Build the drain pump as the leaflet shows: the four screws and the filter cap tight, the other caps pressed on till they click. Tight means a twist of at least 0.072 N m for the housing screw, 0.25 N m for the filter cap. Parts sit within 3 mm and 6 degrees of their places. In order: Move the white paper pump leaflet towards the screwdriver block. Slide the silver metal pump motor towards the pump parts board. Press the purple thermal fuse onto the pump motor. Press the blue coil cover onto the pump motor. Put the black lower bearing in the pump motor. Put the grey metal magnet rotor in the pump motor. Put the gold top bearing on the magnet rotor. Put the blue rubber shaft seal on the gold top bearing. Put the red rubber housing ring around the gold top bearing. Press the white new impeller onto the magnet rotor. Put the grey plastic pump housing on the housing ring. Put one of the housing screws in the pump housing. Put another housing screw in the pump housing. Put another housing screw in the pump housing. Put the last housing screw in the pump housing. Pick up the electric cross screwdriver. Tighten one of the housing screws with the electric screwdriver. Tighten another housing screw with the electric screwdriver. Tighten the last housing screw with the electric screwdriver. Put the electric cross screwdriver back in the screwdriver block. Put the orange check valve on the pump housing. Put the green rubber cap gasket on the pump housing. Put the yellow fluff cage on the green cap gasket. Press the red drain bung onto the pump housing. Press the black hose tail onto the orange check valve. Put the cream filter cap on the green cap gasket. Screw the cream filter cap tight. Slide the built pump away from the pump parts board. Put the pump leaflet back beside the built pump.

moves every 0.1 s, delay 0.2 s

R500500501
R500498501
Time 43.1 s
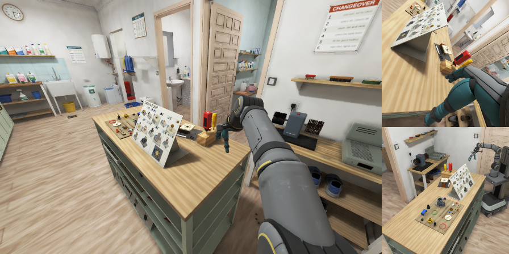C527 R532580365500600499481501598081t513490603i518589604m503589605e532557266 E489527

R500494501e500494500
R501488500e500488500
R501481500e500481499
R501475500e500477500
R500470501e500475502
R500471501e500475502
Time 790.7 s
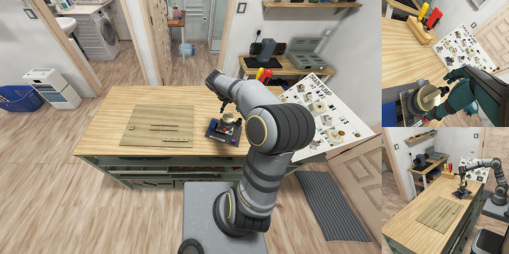C553 R546622366499600500598501519072t512497605i520582605m505582606e537552286 E500553

R483500501 B500486500
R484500501 B500487500
R485500500 B500487500
R485499500 B500487500
R486499500 B500488500
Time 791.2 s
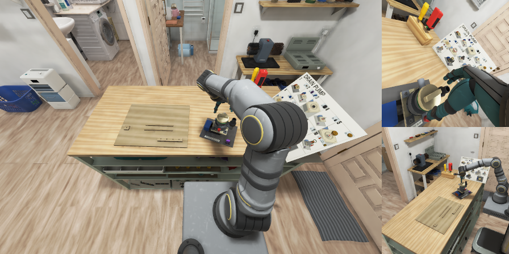C553 R538622366499600500598501519072t512497605i520582605m505582606e536552287 E500553

R486499500 B500488500
R486500500 B500488500
R487500500 B500489500
R488500500 B500490500
R488500501 B500490500
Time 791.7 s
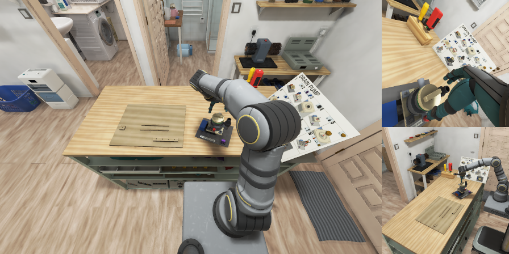C553 R531622365499600500598501519072t512497605i520582605m505582606e534553289 E500553

R489500500 B500490500
R490500500 B500491500
R490500500 B500492500
R490500501 B500492500
R491500501 B500492500
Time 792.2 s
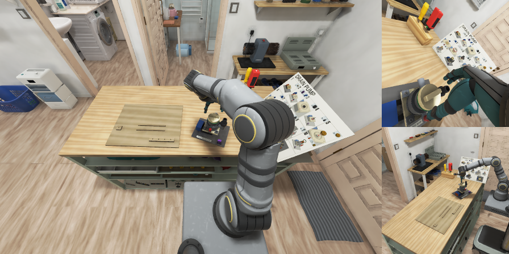C553 R526622365499600500598501519072t512497605i520582605m505582606e533554290 E500553

R493499500 B500493500
R493499500 B500494500
R493500500 B500494500
R494500500 B500495500
R495500500 B500496500
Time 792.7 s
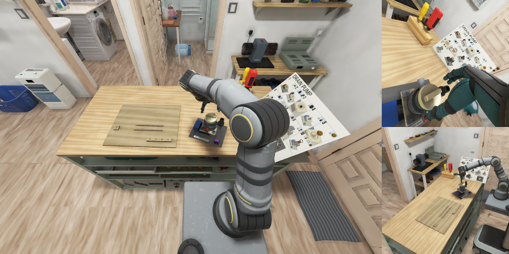C553 R522622365499600500598501519072t512497605i520582605m505582606e532555291 E500553

R495500500 B500496500
R496500500 B500496500
R498500500 B500497500
R498499500 B500498500
B500498500
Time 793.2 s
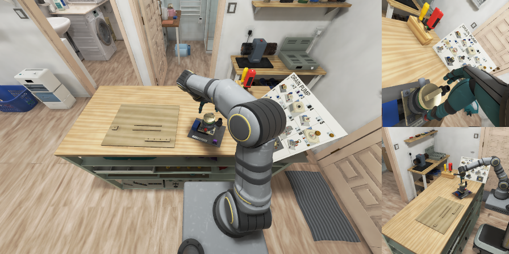C553 R520622365499600500598501519072t512497605i520582605m505582606e531555292 E500553

R499499501
R500500501
hold
R500500500
hold
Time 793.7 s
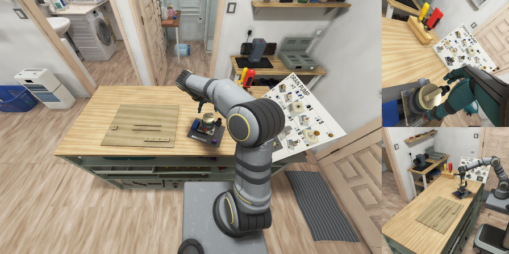C553 R519622365499600500598501519072t512497605i520582605m505582606e531555293 E500553

hold
Re496500498
Re490499495
Re485498493
Re482498492
Re482499492
Re482500492
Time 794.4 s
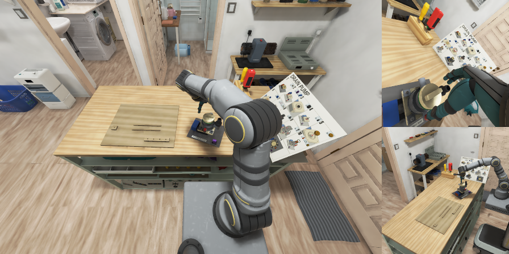C553 R519622365499600500598501519072t512497605i520582605m505582606e528555291 E500553

Re481501492
Re481502492
Re480503492
Re479504492
Re478505492
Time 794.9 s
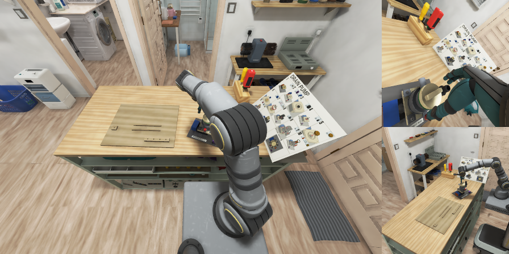C553 R519622365499600500598501519072t512497605i520582605m505582606e520555288 E500553

Re476507492
Re475509492
Re473511492
Re472513493
Re471516493
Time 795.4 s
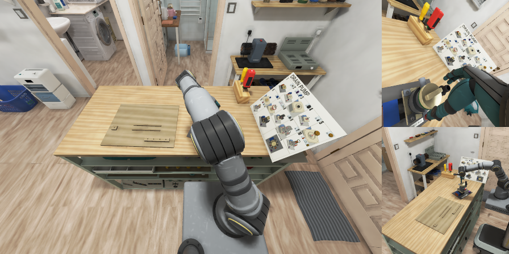C553 R519622365499600500598501519072t512497605i520582605m505582606e510558284 E500553

Re470519494
R499499495502501500500t500505500i500494500m500495500e475515489
R497497487506504499500t500511500i500489500m500489500e483506480
R493498476510507499500t500504500i500499500m500498499
R490499466514510498500t501514500i499494500m500494499
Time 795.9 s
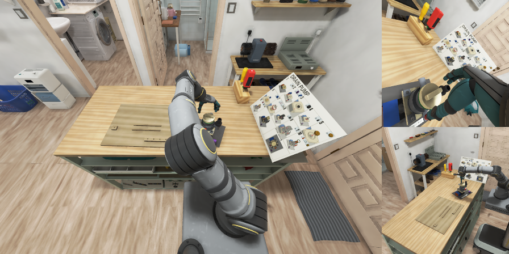C553 R519622365499600501598501519069t512499605i520580606m505581606e498564280 E500553

R489504463517511498500t500501500i500496500m500496500
R489508465518512497500t500502499i500497499
R490514468518513497500t500503499i500498500m500497500
R491519470518513497500t501516498i499493500m500492499
R493523473519513497500t500498500i500499500m501500500
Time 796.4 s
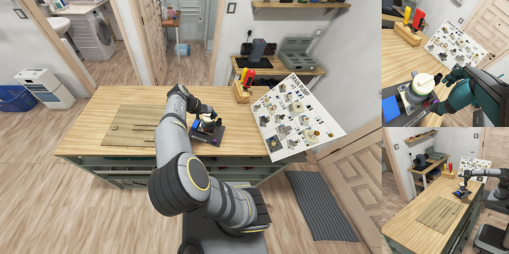C553 R514623352503597522600496505050t513508605i520571605m505571605e493564263 E500553

R494525477519513497500i500502500m500502500
R496529483519513498500
R498533488518513498500m500502500e482532485
R500536495518513498500t500499500e481535493
R501537501518513497500e480539500
